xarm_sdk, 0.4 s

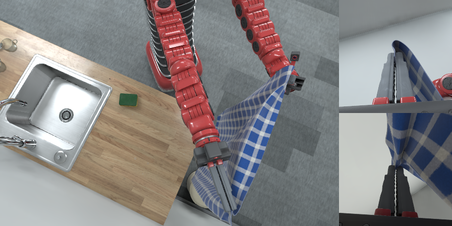R 955 -256 647, 94 -10 32, 11 99 0, 2. L 735 11 623, 5 -52 85, -67 -65 -35, 2. Camera 803 -337 1138, -17 6 -98, 35 94 0
right.set_servo_cartesian([955.0, -256.1, 647.3, 0.3, 71.4, -5.9])
right.set_gripper_position(23)
left.set_servo_cartesian([734.7, 11.4, 622.6, -22.5, -22.4, 142.9])
left.set_gripper_position(21)

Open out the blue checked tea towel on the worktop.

right.set_servo_cartesian([963.9, -269.9, 583.0, 0.6, 78.1, -7.1])
right.set_gripper_position(0)
left.set_servo_cartesian([743.1, -3.5, 561.1, -20.8, -25.6, 142.8])
left.set_gripper_position(0)
